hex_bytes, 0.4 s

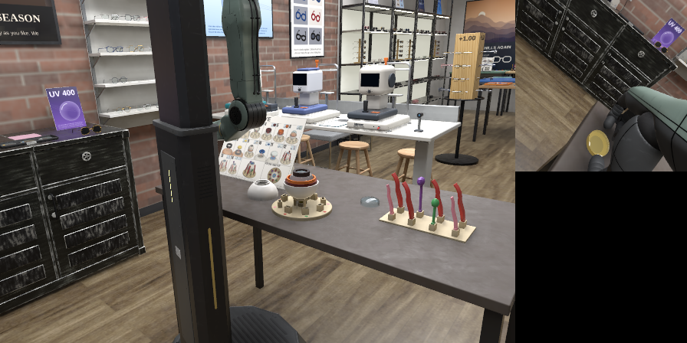R -372 510 1512, -1 100 1, -79 -1 61, 30, tips 22 22 128, 22 90 130, 8 53 90, -14 48 80. Base. Camera 1314, -1 29 96, 100 4 0

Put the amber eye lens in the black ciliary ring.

80F7F3819800800800CE48008408018047C1800800800800800800800800800800
